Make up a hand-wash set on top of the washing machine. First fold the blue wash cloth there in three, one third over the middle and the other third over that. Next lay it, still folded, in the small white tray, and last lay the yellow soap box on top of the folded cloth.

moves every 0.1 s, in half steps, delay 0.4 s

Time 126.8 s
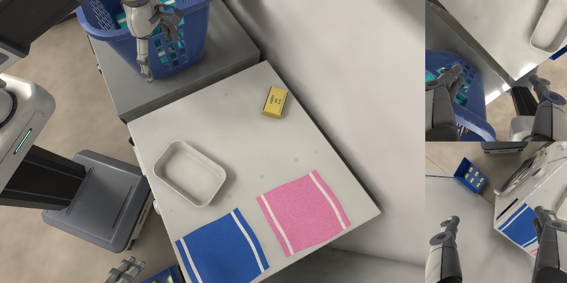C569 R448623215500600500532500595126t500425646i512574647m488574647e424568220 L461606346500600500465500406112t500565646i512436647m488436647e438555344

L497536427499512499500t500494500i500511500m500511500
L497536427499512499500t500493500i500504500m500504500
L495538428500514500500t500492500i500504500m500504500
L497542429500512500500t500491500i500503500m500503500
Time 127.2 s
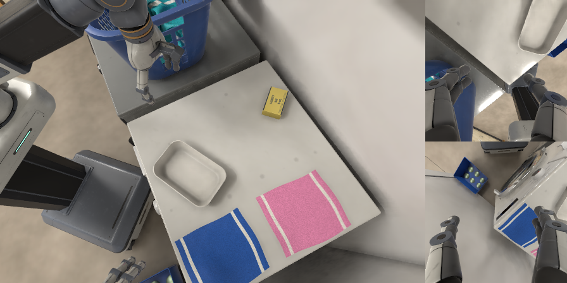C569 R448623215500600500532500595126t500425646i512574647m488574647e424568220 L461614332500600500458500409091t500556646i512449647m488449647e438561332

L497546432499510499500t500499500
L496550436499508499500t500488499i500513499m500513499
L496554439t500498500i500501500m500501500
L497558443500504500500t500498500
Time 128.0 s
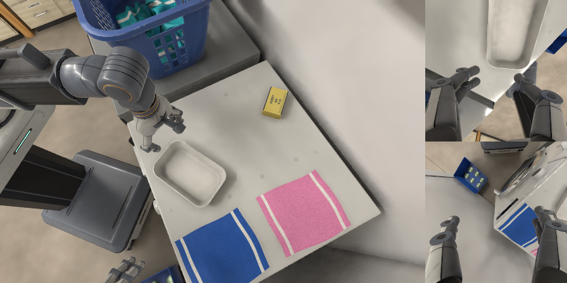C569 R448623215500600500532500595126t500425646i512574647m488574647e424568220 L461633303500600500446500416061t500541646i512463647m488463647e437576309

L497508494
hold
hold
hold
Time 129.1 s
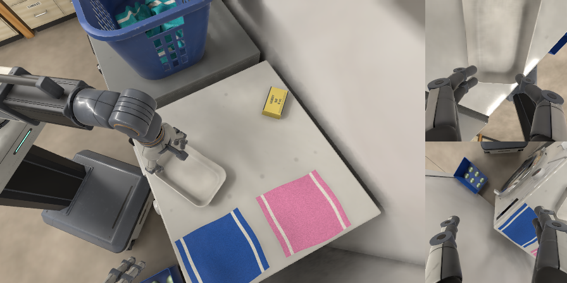C569 R448623215500600500532500595126t500425646i512574647m488574647e424568220 L461645295500600500443500418066t500542646i512459647m488459647e436587301

L529518480
L540532474
L537540477
L526544483
L514542491
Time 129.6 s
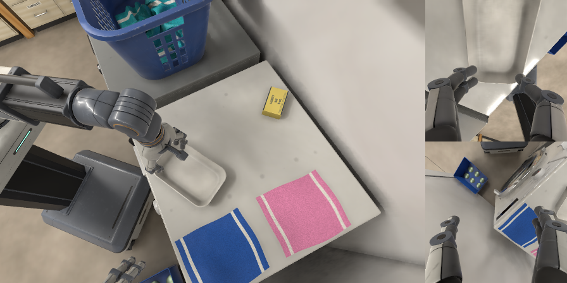C569 R448623215500600500532500595126t500425646i512574647m488574647e424568220 L462645294500600500443500418066t500542646i512459647m488459647e437587301

L504532498
L502520507
L504510517
L507502528
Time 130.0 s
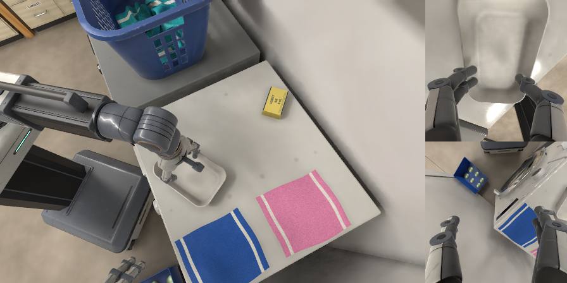C569 R448623215500600500532500595126t500425646i512574647m488574647e424568220 L470653290500600500443500418066t500542646i512459647m488459647e445593297

L513498539
L518496552
L524496563
L526496572
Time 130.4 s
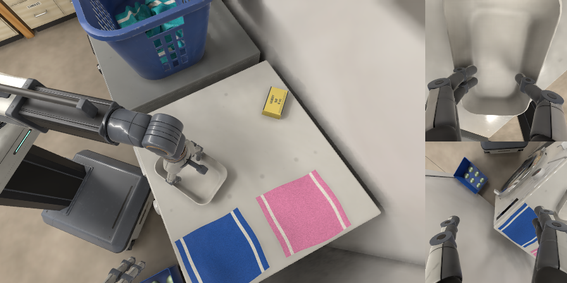C569 R448623215500600500532500595126t500425646i512574647m488574647e424568220 L471658291500600500443500418066t500542646i512459647m488459647e446598297

L529496578
L531498582
L531498582
L529498581
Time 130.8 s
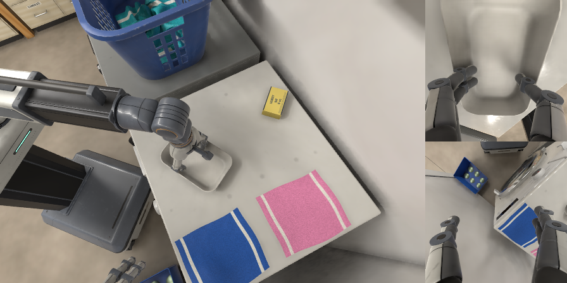C569 R448623215500600500532500595126t500425646i512574647m488574647e424568220 L475658301500600500443500418066t500542646i512459647m488459647e449598306

L529496578
L528496574
L523496561
L516496547
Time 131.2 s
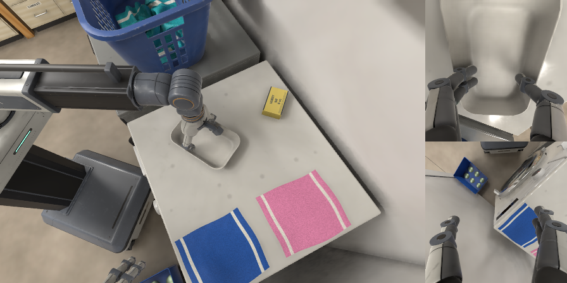C569 R448623215500600500532500595126t500425646i512574647m488574647e424568220 L481658317500600500443500418066t500542646i512459647m488459647e455598319

L508496527
hold
hold
hold
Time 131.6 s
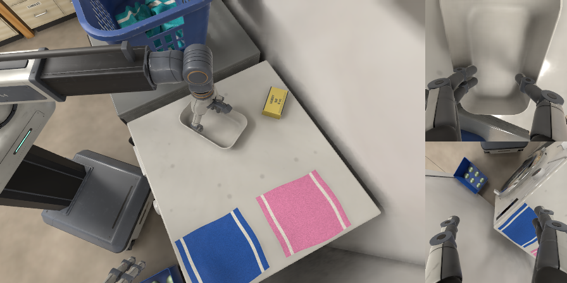C569 R448623215500600500532500595126t500425646i512574647m488574647e424568220 L487658332500600500443500418066t500542646i512459647m488459647e461598332

hold
hold
L499498499
hold
hold
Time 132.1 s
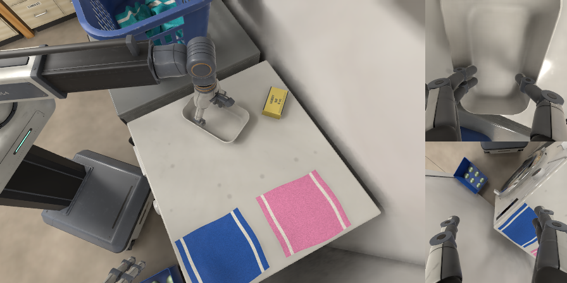C569 R448623215500600500532500595126t500425646i512574647m488574647e424568220 L488658335500600500443500418066t500542646i512459647m488459647e462598334

hold
L496474496t500508500i500491500m500491500
L495450487t500517500i500483500m500483500
L495436463499504499500t500520500i500478500m500478500
L494440438499510499500t500516499
L496456412496516499500i500492499m500492499
L498474401496518499500
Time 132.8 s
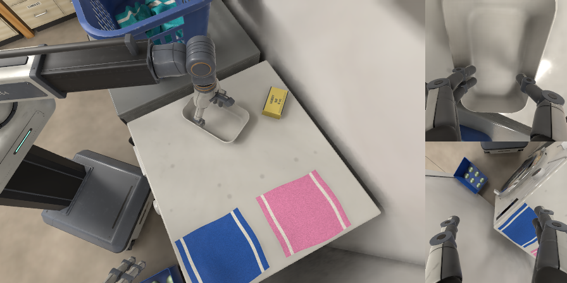C569 R448623215500600500532500595126t500425646i512574647m488574647e424568220 L488655335500600500443500418074t500546646i512455647m488455647e462597334

L501488395496520499500t500501500
L501490392497520497500
L499490394496520496500
L499490394496518496500
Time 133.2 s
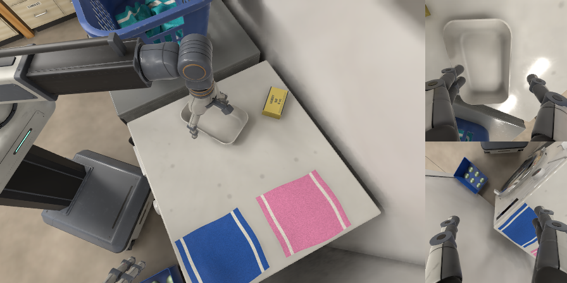C569 R448623215500600500532500595126t500425646i512574647m488574647e424568220 L487645321501600498437499422111t500565645i512437647m488437647e461588325

L498496395494516495500
L498500393493516493500
L496504394493514493500
L496504394493514493500
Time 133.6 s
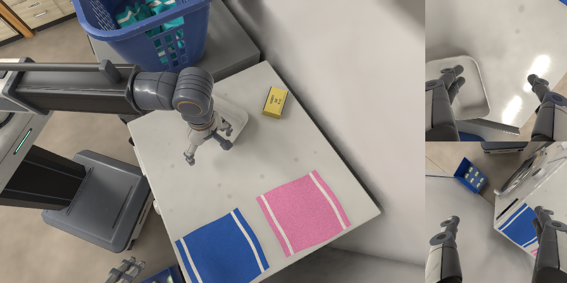C569 R448623215500600500532500595126t500425646i512574647m488574647e424568220 L488644299503600496427499432112t500565645i512436647m488436647e462586308

L498506395493514493500
L496506394493514493500
L496506394493514493500
L497504400493514493500
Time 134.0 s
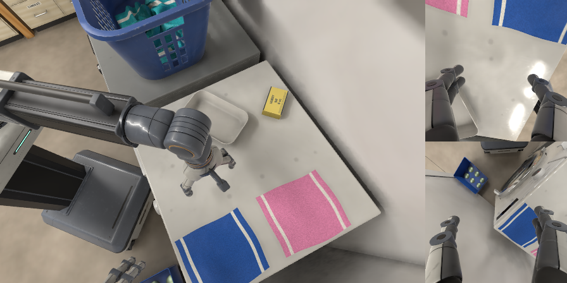C569 R448623215500600500532500595126t500425646i512574647m488574647e424568220 L489645277506599492420500440112t500565645i512436646m488436646e461586292

L498502419494510495500
L497500443496506496500
L497500470497504497500
L498498490
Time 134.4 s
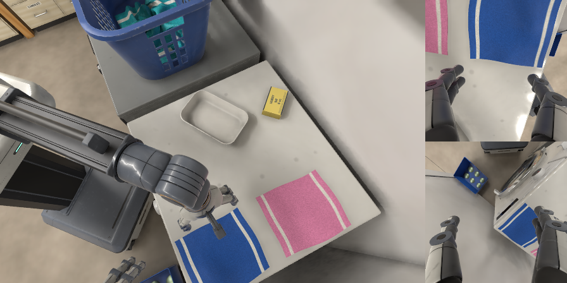C569 R448623215500600500532500595126t500425646i512574647m488574647e424568220 L489646255509599486414501449112t500565645i512436646m488436646e460588275

hold
hold
hold
hold
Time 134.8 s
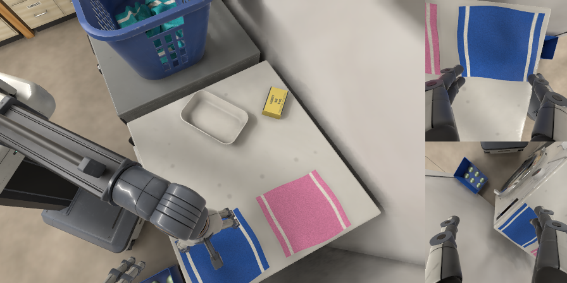C569 R448623215500600500532500595126t500425646i512574647m488574647e423568220 L489647245511598484412502453112t500565645i512436646m488436646e459589266

L500498503
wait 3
L499508499
L500522497
L501540496
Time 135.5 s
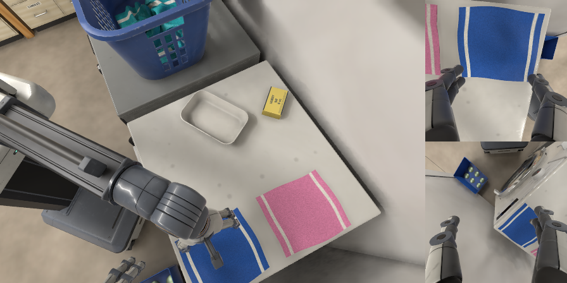C569 R448623215500600500532500595126t500425646i512574647m488574647e423568220 L489647245511598483412502453112t500565645i512436646m488436646e459589266

L501548496
L500542497
L500530500
L499514501
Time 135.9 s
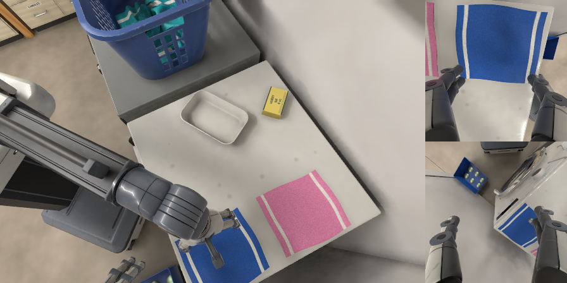C569 R448623215500600500532500595126t500425646i512574647m488574647e424568220 L489650245511598483412502453112t500565645i512436646m488436646e459591266

hold
hold
hold
L499498501
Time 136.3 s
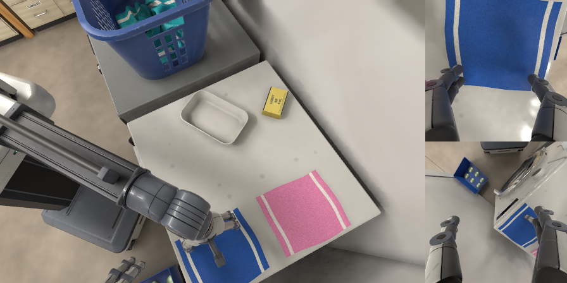C569 R448623215500600500532500595126t500425646i512574647m488574647e423568220 L490659244511598483412502453112t500565645i512436646m488436646e460599265

L499502501
L499508499
L499510499
L497508500
L499506501
L499508501
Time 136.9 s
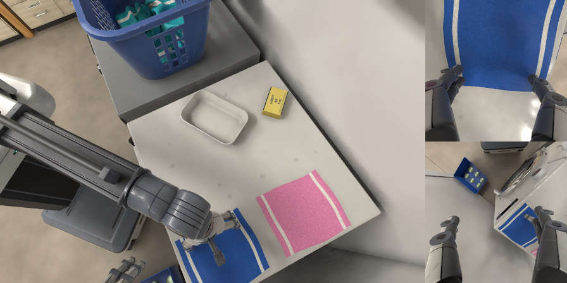C569 R448623215500600500532500595126t500425646i512574647m488574647e423568220 L490660244511598483412502453112t500565645i512436646m488436646e460600266

L499508501
L499498501
hold
hold
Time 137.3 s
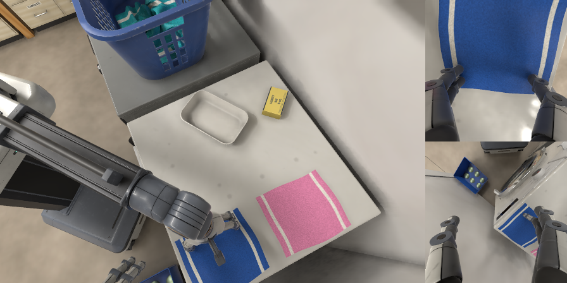C569 R448623215500600500532500595126t500425646i512574647m488574647e423568220 L490662244511598483412502453112t500565645i512436646m488436646e460602265

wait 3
Lt500499500m500500501
L495498509
L490498520
L485500535
L479500543
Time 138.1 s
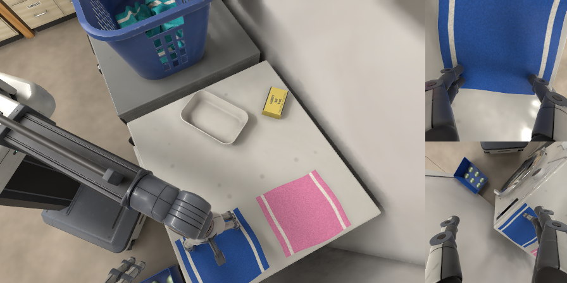C569 R448623215500600500532500595126t500425646i512574647m488574647e424568220 L490662244511598483412502453112t500565645i512436646m488436646e460602265

L477500549m500501500
L475500551
L477500549
L478500551t500500501m500501500
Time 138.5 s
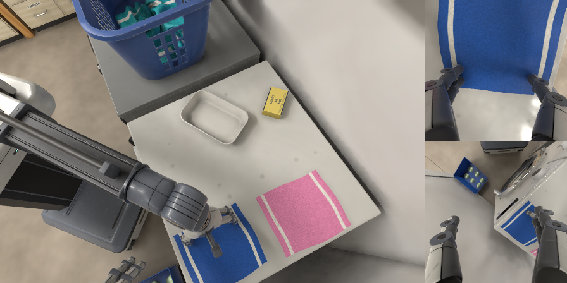C569 R448623215500600500532500595126t500425646i512574647m488574647e424568220 L488662249511598483412502453112t500565645i512436646m488435647e458602269

L478500551
L477500552m500501500
L477500552m500501500
L477500549t500499500
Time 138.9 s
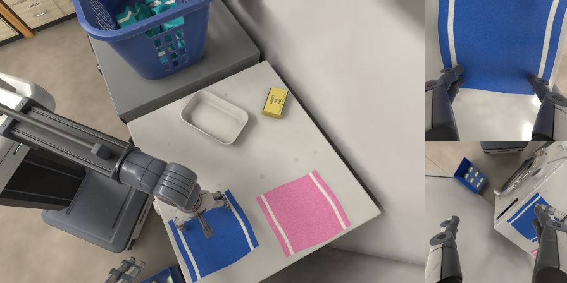C569 R448623215500600500532500595126t500425646i512574647m488574647e424568220 L483662258511598483412502453112t500565645i512436646m488436647e453602277

L477500549
L477500549
L477500549
L478500551t500499500
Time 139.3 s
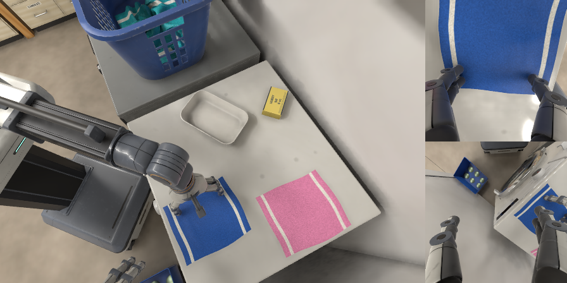C569 R448623215500600500532500595126t500425646i512574647m488574647e424568220 L479662268511598483412502453112t500566646i512436646m488436647e449602286

L477500552
L477500549
L479500541t500499500
L484500529
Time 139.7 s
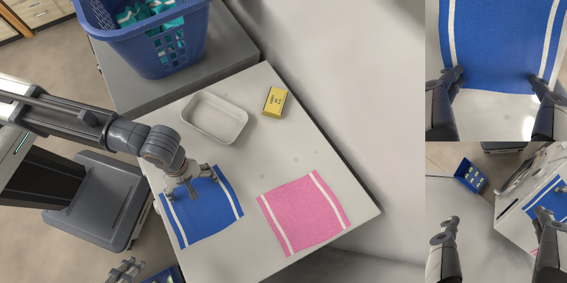C569 R448623215500600500532500595126t500425646i512574647m488574647e424568220 L475662277511598483412502453112t500565646i512436646m488436647e444602294

L492500517
L496500507
hold
Lm500499500
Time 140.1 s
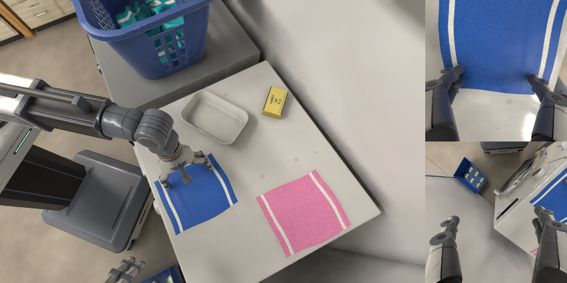C569 R448623215500600500532500595126t500425646i512574647m488574647e424568220 L471662286511598483412502453112t500565645i512436646m488436647e439602302

L499496501t500496500i500504500m500504500
L499486501t500488500i500512500m500512500
L499474501i500512500m500512500
L501464499t500491500i500512500m500512500
L506460500501500501500t500495500i500512500m500512500
L513462498504500501500t500496500i500512500m500512500
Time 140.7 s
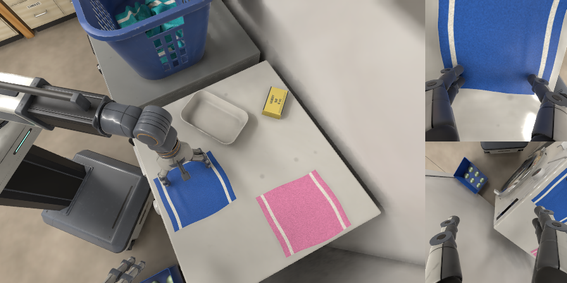C569 R448623215500600500532500595126t500425646i512574647m488574647e424568220 L470662287511598483412502453110t500564645i512437647m488437647e438602303

L518466498506500503500t500495500i500512500m500512500
L524474495506500503500t500492500i500512500m500512500
L528480496507502504500t500491500i500512500m500512500
L532486494507502504500t500491500i500512500m500512500
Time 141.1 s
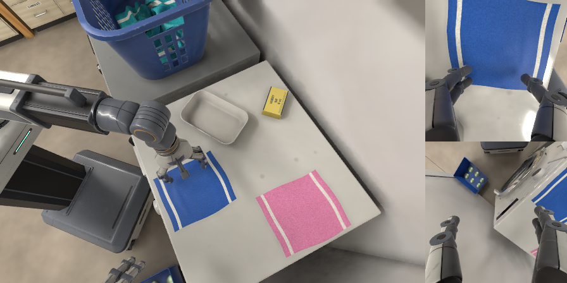C569 R448623215500600500532500595126t500425646i512574647m488574647e424568220 L471656287511598484412502453083t500552646i512452646m488452647e439597303

L534490496509500505500t500490500i500512500m500512500
L535494494509500505500t500488500i500512500m500512500
L534496496509502505500t500488500i500505500m500505500
L534498496507502504500t500488500i500505500m500505500
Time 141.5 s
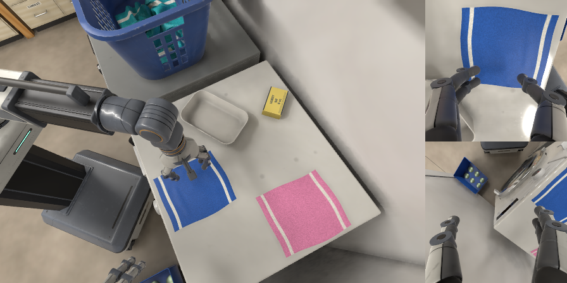C569 R448623215500600500532500595126t500425646i512574647m488574647e424568220 L476651287509599488412502453061t500545646i512466647m488466647e446593300

L531502496507500504500t500488500i500503500m500504500
L528504496507500504500t500490497i500509497m500509497
L525504496506500503500t500498500i500502500m500502500
L521504498504500501500t500495498i500503499m500503499
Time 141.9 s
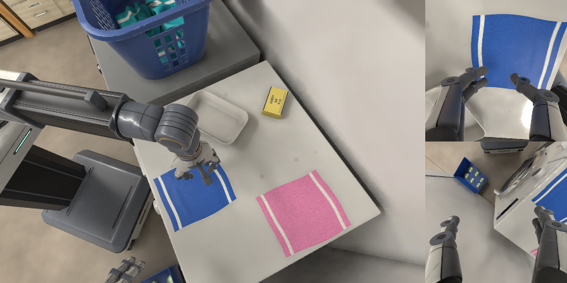C569 R448623215500600500532500595126t500425646i512574647m488574647e424568220 L483650286504600494411501454036t500531646i512479647m488479647e455591296

L515504498503500503500t500486495i500509497m500509497
L513504498t500500501i500499500m500499500
L510504498t500495499i500504499m500504499
L507504498t500507503i500494502m500493502
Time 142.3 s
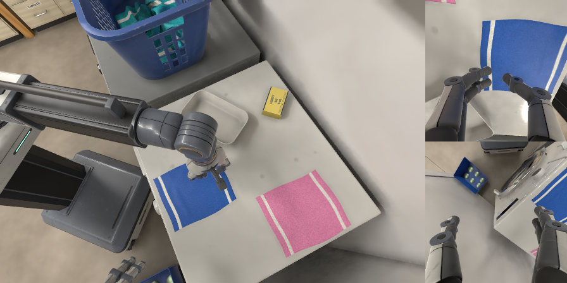C569 R448623215500600500532500595126t500425646i512574647m488574647e424568220 L489651285502600499411501454018t500520644i512485645m488485645e464592293

L506504500t500504502i500495502m500495502
L503504500
hold
L497500500
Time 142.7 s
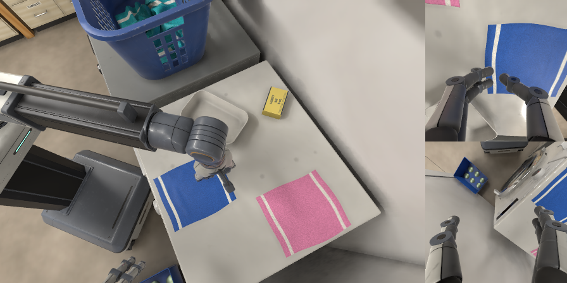C569 R448623215500600500532500595126t500425646i512574647m488574647e423568220 L492653285500600500411500454010t500515644i512487645m488487645e468593292

hold
hold
hold
L499506499
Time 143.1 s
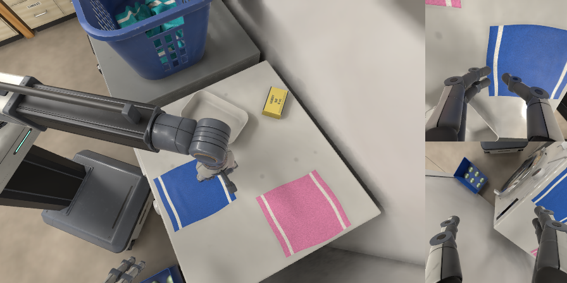C569 R448623215500600500532500595126t500425646i512574647m488574647e423568220 L493654285500600500411500454018t500518645i512483646m488483647e469594291

L499516499500502500500
L499528499
L499534499
L499530499
L497522500
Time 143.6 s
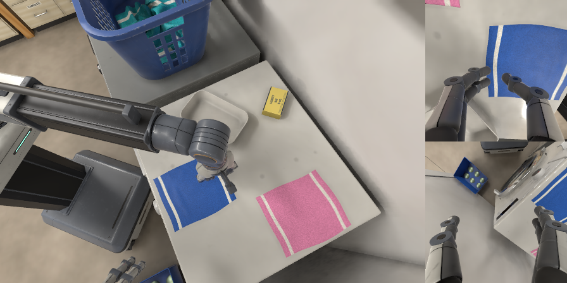C569 R448623215500600500532500595126t500425646i512574647m488574647e423568220 L493655285500600500411500454019t500518646i512483647m488483647e468595291

hold
L499504501
hold
hold
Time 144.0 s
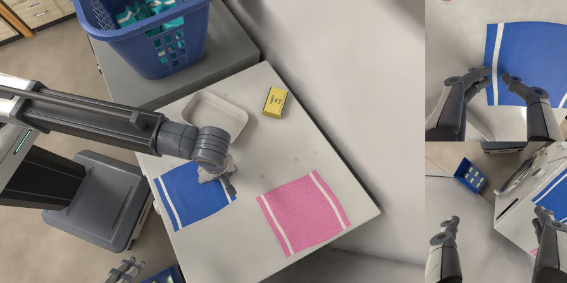C569 R448623215500600500532500595126t500425646i512574647m488574647e423568220 L493662284500600500411500455019t500518646i512483647m488483647e469600291

Lt500496500i500503500m500503500
Lt500495500i500504500m500504500
L497502500i500504500m500504500
Lt500496500i500504500m500504500
Lt500496500i500504500m500504500
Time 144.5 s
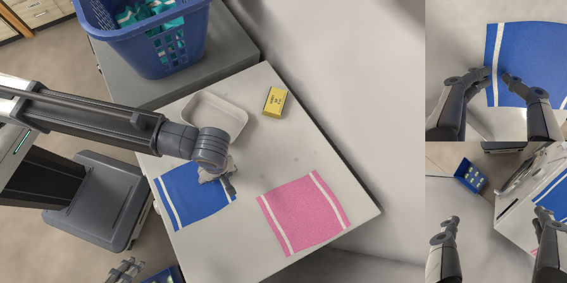C569 R448623215500600500532500595126t500425646i512574647m488574647e424568220 L493662284500600500411500455018t500518645i512483646m488483646e469601291

L499502501t500496500m500504500
Lt500496501i500504501m500504501
Lt500496501m500504501
Lt500496500i500504500m500504500
